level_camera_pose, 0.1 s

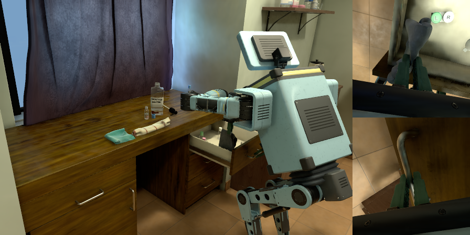R 544 829 1553, -52 70 49, -51 -71 48, 10. L 352 670 1541, -4 100 -9, 69 9 72, 8. Base. Camera 1399, 1 36 93, 100 -4 0
R636707638448570549449429548010 L588668635496600491569509572008 B500500500

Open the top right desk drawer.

R636708638449571549448429548000 L588672635496600491569509572006
